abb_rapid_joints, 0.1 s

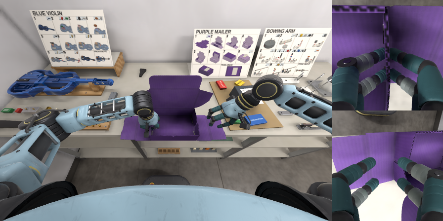R joints 52 79 -56 127 100 -75 -47, 368 -218 106, -1 39 -92, -1 92 39, 31, tips 19 -25 131, 19 22 131, -19 23 131, -19 -22 130. L joints 59 36 -77 119 57 -95 -11, 390 77 26, 14 0 -99, 0 100 0, 0, tips 18 7 128, 19 -5 127, -19 -5 126, -19 7 127. Torso joints 702. Base. Head 0 55. Camera 123 -2 541, 57 0 -82, 0 -100 0
T_ROB_R: MoveAbsJ [51.9,79.3,-56.0,127.1,99.7,-75.3,-47.2], vmax, fine, tool0;
T_ROB_R: g_MoveTo 30.7;
T_ROB_R: Set_thumb [18.6,-24.6,130.7];
T_ROB_R: Set_index [18.6,22.3,130.5];
T_ROB_R: Set_middle [-18.6,23.2,130.7];
T_ROB_R: Set_ring [-18.6,-22.2,130.4];
T_ROB_L: MoveAbsJ [58.7,35.6,-77.1,119.2,57.3,-94.8,-11.4], vmax, fine, tool0;
T_ROB_L: g_MoveTo 0.0;
T_ROB_L: Set_thumb [18.0,6.8,127.9];
T_ROB_L: Set_index [18.6,-5.5,127.4];
T_ROB_L: Set_middle [-18.6,-4.7,126.4];
T_ROB_L: Set_ring [-18.6,7.5,127.1];
Set_torso [701.5];
Set_base [0.0,0.0,0.0];
Set_head [0.1,55.0];

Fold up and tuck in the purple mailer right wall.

T_ROB_R: MoveAbsJ [42.3,99.0,-63.1,126.3,123.5,-55.8,-79.6], vmax, fine, tool0;
T_ROB_R: g_MoveTo 33.3;
T_ROB_R: Set_thumb [18.6,-24.7,131.7];
T_ROB_R: Set_index [18.6,24.8,130.6];
T_ROB_R: Set_middle [-18.6,25.2,130.8];
T_ROB_R: Set_ring [-18.6,-24.8,130.5];
T_ROB_L: MoveAbsJ [57.2,36.3,-79.6,121.2,51.8,-93.0,-9.4], vmax, fine, tool0;
T_ROB_L: Set_thumb [18.6,-9.5,119.1];
T_ROB_L: Set_index [18.6,18.8,111.7];
T_ROB_L: Set_middle [-18.6,20.3,110.4];
T_ROB_L: Set_ring [-18.6,-19.3,110.7];
Set_torso [700.5];
Set_base [-0.1,0.1,0.0];
